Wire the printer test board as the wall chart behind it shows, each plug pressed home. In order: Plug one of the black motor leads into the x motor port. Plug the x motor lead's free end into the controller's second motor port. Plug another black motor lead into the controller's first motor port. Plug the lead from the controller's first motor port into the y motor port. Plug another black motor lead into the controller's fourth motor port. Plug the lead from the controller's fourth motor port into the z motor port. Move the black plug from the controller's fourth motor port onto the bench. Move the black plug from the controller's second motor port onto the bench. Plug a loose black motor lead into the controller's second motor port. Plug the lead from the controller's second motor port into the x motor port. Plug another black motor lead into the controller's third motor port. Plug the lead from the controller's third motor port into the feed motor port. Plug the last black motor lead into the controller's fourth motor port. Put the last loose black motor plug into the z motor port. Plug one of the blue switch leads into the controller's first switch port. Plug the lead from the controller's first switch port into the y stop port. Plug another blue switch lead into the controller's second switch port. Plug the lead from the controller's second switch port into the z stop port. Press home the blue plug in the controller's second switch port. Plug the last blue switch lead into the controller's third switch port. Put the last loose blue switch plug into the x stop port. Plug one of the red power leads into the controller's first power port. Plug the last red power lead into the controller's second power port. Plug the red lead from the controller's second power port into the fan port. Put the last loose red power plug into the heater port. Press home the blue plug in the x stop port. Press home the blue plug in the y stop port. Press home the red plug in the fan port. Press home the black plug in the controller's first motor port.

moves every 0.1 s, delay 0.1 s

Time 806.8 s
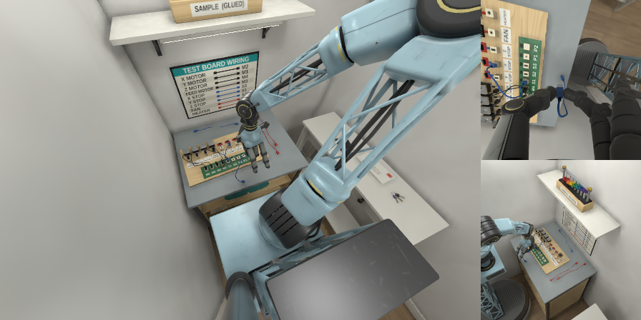C557 R512665368503600493551493414009t500481676i530607671m500513676r470594677e581514330

R490523502498503505500m500477489
R490522506498503505500
R490521508497503505500
R490519511497503506500
R490518512497503507500
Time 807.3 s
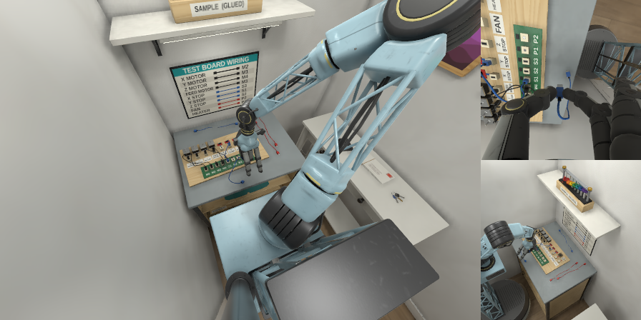C557 R507675371495599489547492412009t500481676i530607671m500513676r470594677e583521343

R491517514497503507500
R491517516497503507500
R491517519496503507500t500513495m500480491
R491516518496503508500t500508497m500488495r500499500
R492514519497502508500t500506498i500501499m500490496
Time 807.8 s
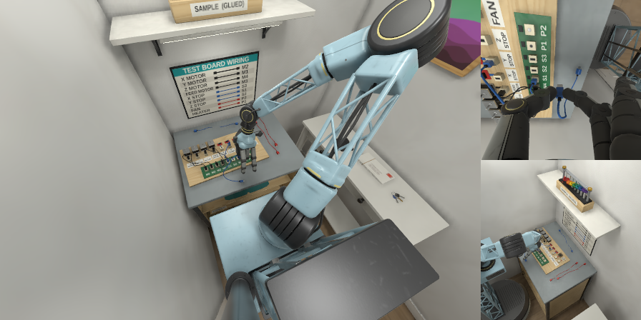C557 R501685380480596482543492410009t500480676i530607671m500513676r470594677e593539359

R494513520497502509500
R495514520496502509500m500490496r500501500
R495515520496502509500t500507498m500489496
R494516518496502509500t500506498m500490496
R492517516497502509500
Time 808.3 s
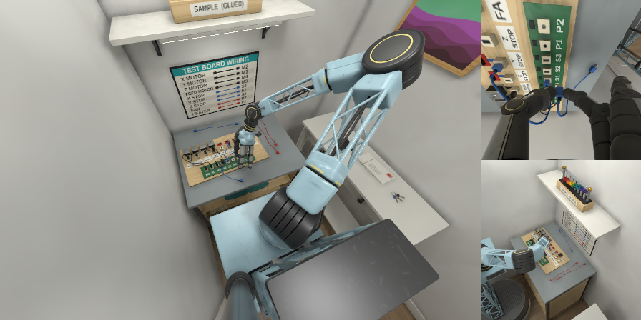C557 R498692390465591476541492409010t500480676i530603673m500513676r470594677e606559368

R491519514497502509500
R490521512497502508500
R490520507498501506500
R492517502499501504500
R494512498t500507497m500489495
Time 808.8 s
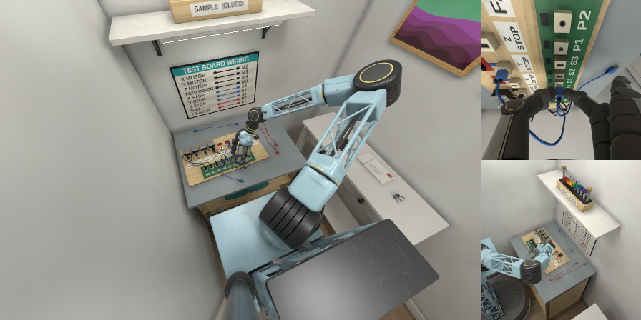C557 R493702394454584472540492409010t500480676i530603673m500513676r470594677e612578375

R496508498500500501500t500507498m500490496
hold
R500501500
hold
hold
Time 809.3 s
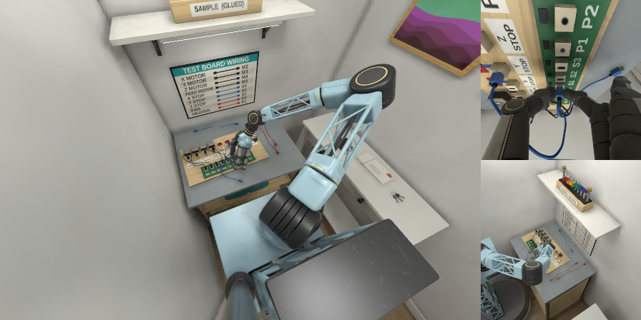C557 R492704394453584472540492409010t500480676i530603673m500513676r470594677e611580376

hold
R502502499502500501500
R504503499503500502500
R504504498503499502500
R503504499
R501504499501500500500
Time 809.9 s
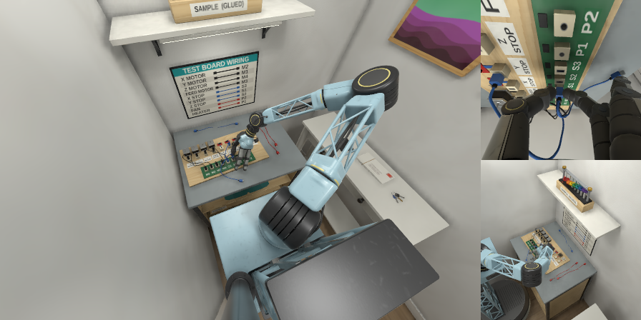C557 R493706394451584475541496409010t500480676i530603673m500513676r470594677e613580375

R501503500
R501502500
R501502501
R500503500
R500503500
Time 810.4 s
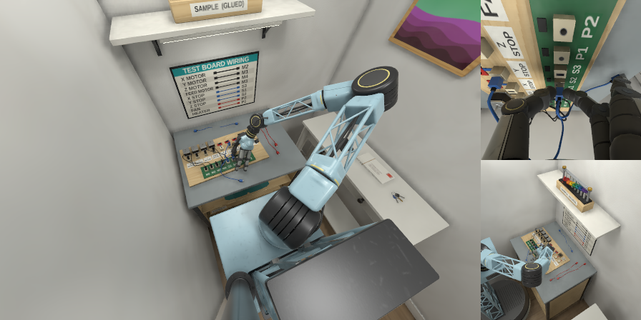C557 R494707394452584475541497409010t500480676i530603673m500513676r470594677e613581375

R500503500
Rt500509497m500488495
Rt500510496m500486494
Rt500512496m500484493
Rt500513495m500481492
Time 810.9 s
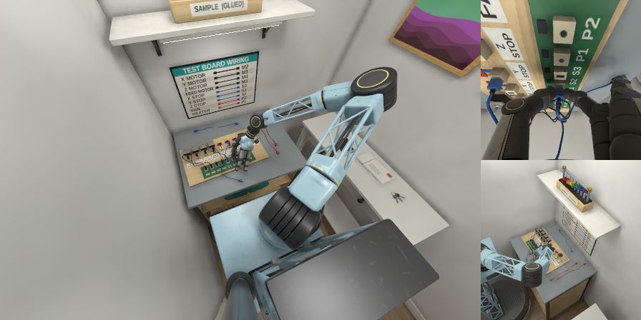C557 R494708394451584475541497409009t500480676i530603673m500512676r470594677e614581375

Rt500515494m500479490
Rm500478489
R499502499
R498502499t500512495i500504498m500483492
Rt500504499i500501499m500494498
R499501499t500499500i500499500m500500501
R499501499501500500500i500499501m500501500
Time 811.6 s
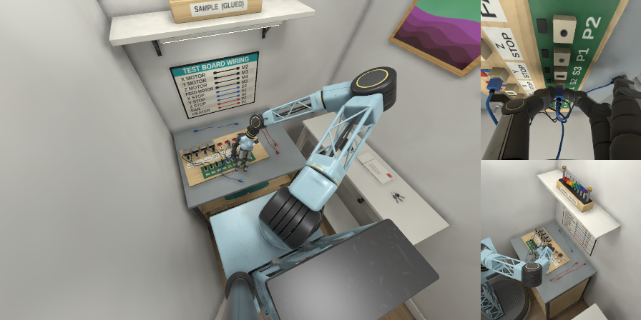C557 R493708394451584475541497409009t500480676i530604673m500513676r470594677e613581375

Rt500499500i500496502
R498499499501500501500m500501500
R497497499502501501500t500497500i500503498m500503500r500504498
R497497499i500506497m500503500
R497498500
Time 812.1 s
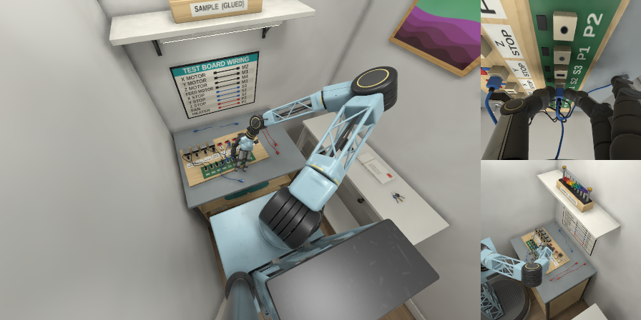C557 R492708393451584478540500408015t500477676i530602673m500516676r470596676e612580375

Ri500511493m500503501r500514492
Rm500503502r500517490
Ri500514489m500503502r500516490
Ri500510492m500503501r500514490
Ri500509493r500511492
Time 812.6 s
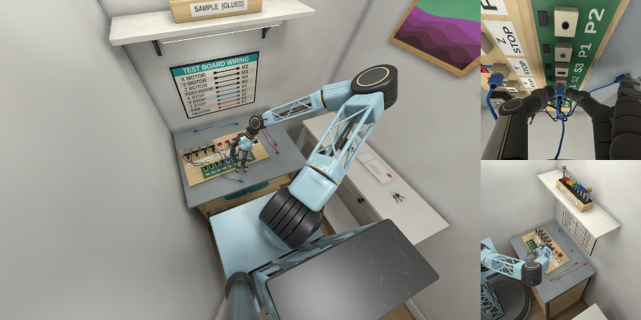C557 R492707393450584478540500408020t500476676i530614666m500520678r470613666e613580375

Ri500508493r500507494
R499500499t500501500m500499500r500503497
R498499499i500503497m500499500r500503497
R497499499
Rt500501500
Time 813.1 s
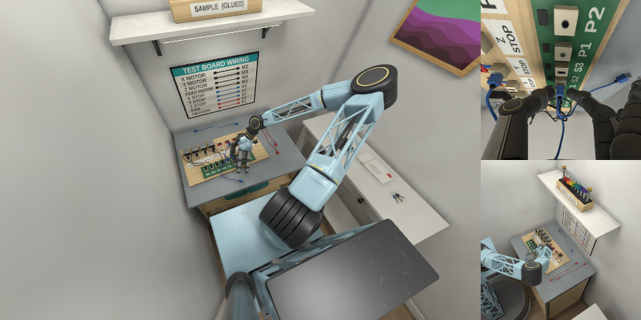C557 R492707393450584478540500408021t500476676i530624657m500521678r470621660e612580375

hold
Rt500502500m500498500r500502498
Rt500505500m500495500
Rt500505500
Rt500505500m500495500r500503497
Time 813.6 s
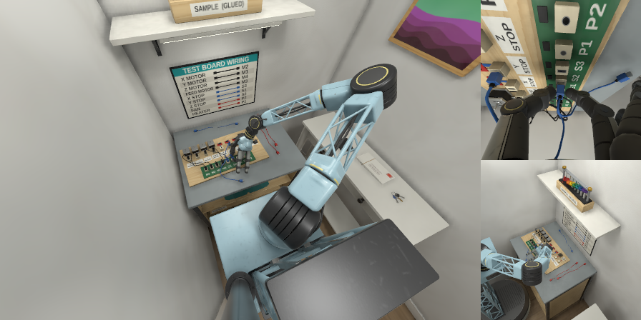C557 R491707393450584478540500408015t500480676i530625657m500518678r470621660e612579375

Rt500501500m500499500
Rt500510496i500497503m500484493r500502498
Rt500521490i500493506m500469483r500498501
Rt500528485i500493506m500459475r500495504
Ri500492506r500494505
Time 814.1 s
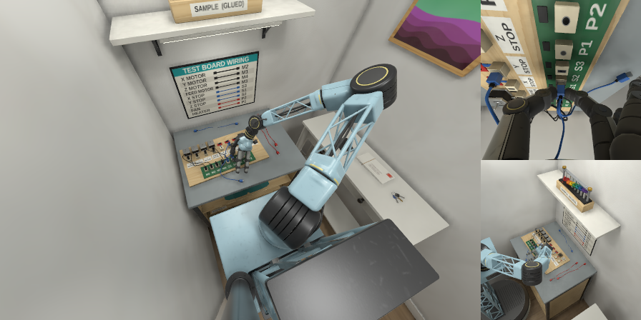C557 R491707393450584478540500408008t500483675i530619662m500515677r470615665e612579375

R500499500500500501500i500492506r500495503
Rt500526487i500492506r500496502
R501500501499500503500i500492505r500496502
R501501501498500504500i500492505m500459476r500492505
R502502501497500504500i500492505r500492505
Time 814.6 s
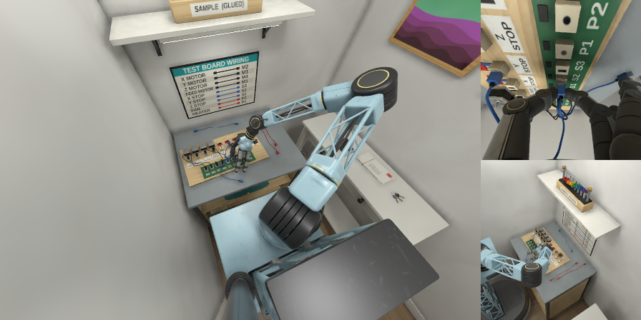C557 R491707393448582477540500408008t500484675i530608670m500515677r470608669e614581375

R502502501497500503500i500492504r500492504
R501504501
R501505501i500496502r500497501
R500506500i500495502r500496502
R501507500
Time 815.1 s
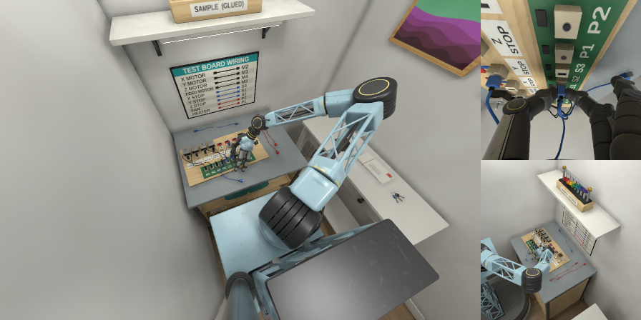C557 R492708394445580475540499409008t500484675i530598675m500515677r470598675e619589374

R501507499
R500507499
hold
hold
R501503500
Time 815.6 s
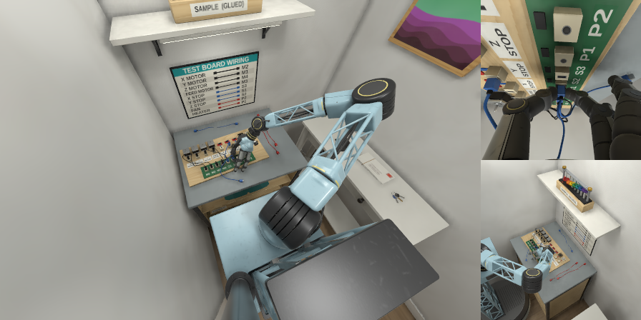C557 R492709394445580475540499409008t500484675i530595676m500515677r470595676e618590374

R501501500
R500499500
R500498500
R500498500
hold
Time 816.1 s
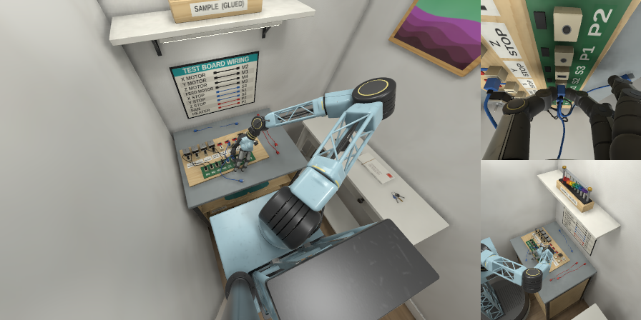C557 R492709393445580474540498408008t500484675i530595676m500515677r470595676e618589374

hold
hold
hold
R501497500
hold
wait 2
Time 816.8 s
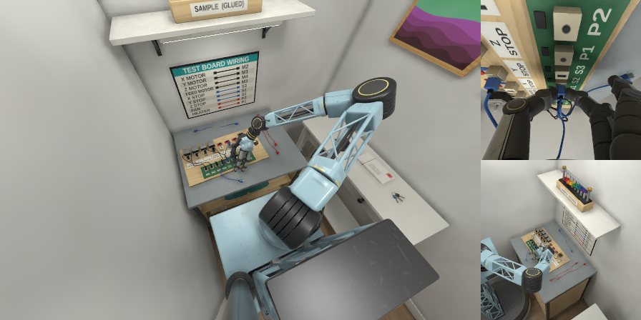C557 R492709393445580475540498408008t500484675i530595676m500515677r470595676e618589374

R501498501t500513495m500478490
R501499501t500499500m500499500
Rm500501500
R501498500
R502495501t500500499m500500499
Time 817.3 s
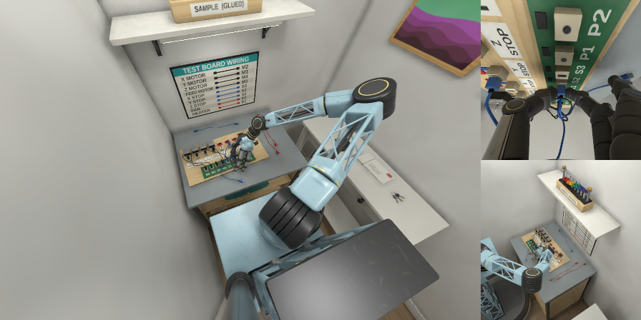C557 R492709394445580475540498408013t500482675i530595676m500518678r470595676e618589374

R504492502t500499499
R506488504t500497499m500502499
R508483504t500498500m500501500
R509479504t500495501i500510495m500505501r500510495
R510477503t500495501i500519489m500505501r500517491
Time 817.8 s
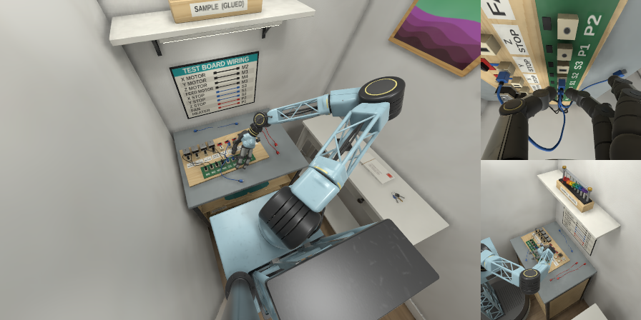C557 R495702395445580475540499408016t500480675i530595676m500519677r470596676e621587371

R509479504i500520488r500517490
R507483504t500497501i500518488r500514490
R504489503i500512491r500511492
R502493501i500507494r500510492
Rt500499500i500504497r500507494
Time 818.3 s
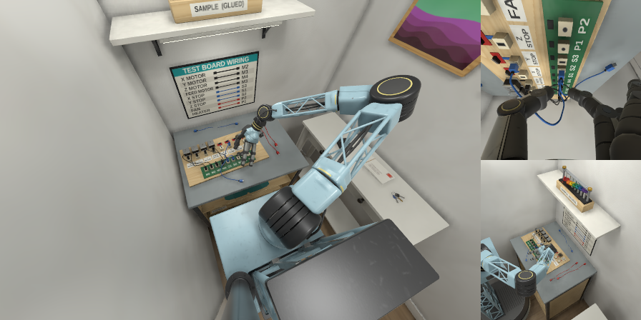C557 R498693397445580475540499408025t500475676i530622659m500523678r470621660e625582365

R500499500
Ri500501499
hold
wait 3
R500501500
hold
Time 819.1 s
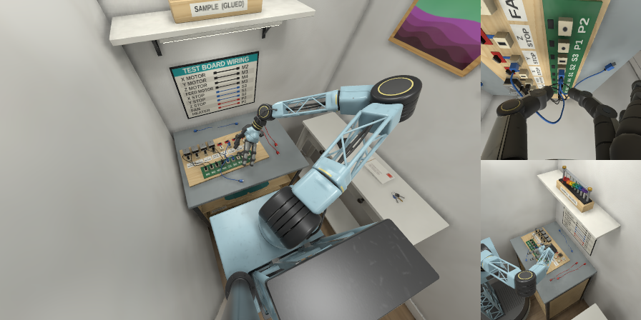C557 R498693397445580475540499408026t500474676i530624657m500523678r470624657e625582365

hold
hold
R502498496501500498500
R505496492502501494500
R508493487503501490500e484460494
R510492484504501487500e480455492
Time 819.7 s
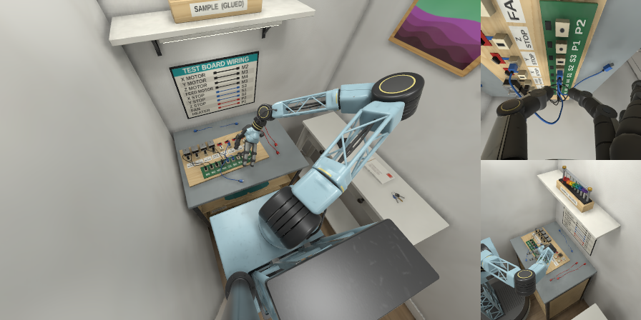C557 R500693395449583477539498408026t500474676i530624657m500523678r470624657e621573363

R511492483505501485500e474450491
R511493483505501484500
R509495482505501484500
R508497483505502485500
R508497484505502485500
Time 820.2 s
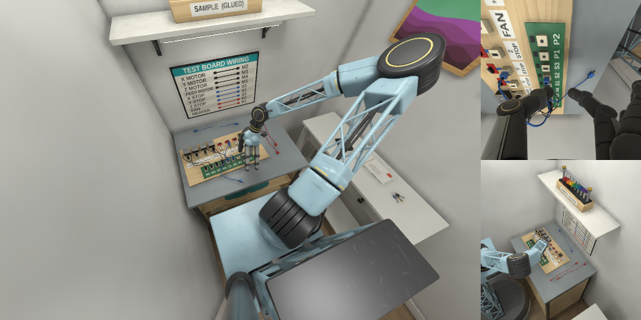C557 R506690386472595486536496407026t500474676i530624657m500523678r470624657e603546359

R507498484504501484500
R505499485504501484500
R504500485505501484500
R503500485505501485500
R501502483505501485500e452485505
